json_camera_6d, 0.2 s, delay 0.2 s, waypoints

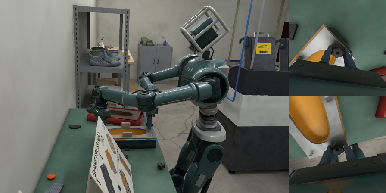R 25 165 1438, -6 95 32, -6 -32 95, 36. L -239 174 1355, -6 95 31, -67 -27 69, 36. Base. Camera 697, 6 -95 -31
{"right": {"position": [0.025, 0.165, 1.438], "rotation": [-0.997, -0.037, -0.071, -0.056, -0.318, 0.946], "gripper": 0.036}, "left": {"position": [-0.239, 0.174, 1.355], "rotation": [-0.742, 0.161, -0.651, -0.667, -0.271, 0.694], "gripper": 0.036}, "base": [0.000, 0.000, 0.000]}

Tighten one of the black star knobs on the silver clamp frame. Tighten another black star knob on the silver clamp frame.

{"right": {"position": [0.027, 0.165, 1.440], "rotation": [-0.910, -0.180, 0.374, 0.411, -0.274, 0.869], "gripper": 0.026}, "left": {"position": [-0.237, 0.174, 1.358], "rotation": [-0.968, 0.016, -0.249, -0.240, -0.319, 0.917], "gripper": 0.026}, "base": [0.000, 0.000, 0.000]}
